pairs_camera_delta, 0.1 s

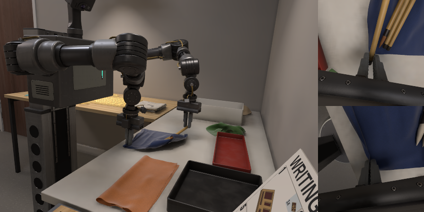R -133 158 929, -10 97 24, 92 18 -35, 2. L 142 95 1059, -5 97 22, -87 -15 47, 11. Base. Camera 1161, 5 -97 -22

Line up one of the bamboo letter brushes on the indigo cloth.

R: position x=-3 y=+1 z=+0 rotation rx=+0.0 ry=-0.1 rz=+0.0 grip=-2 | L: position x=+3 y=+8 z=-11 rotation rx=-0.3 ry=-1.9 rz=-0.7 grip=-5 | base forward=+0 left=+0 turn_left=+0.0
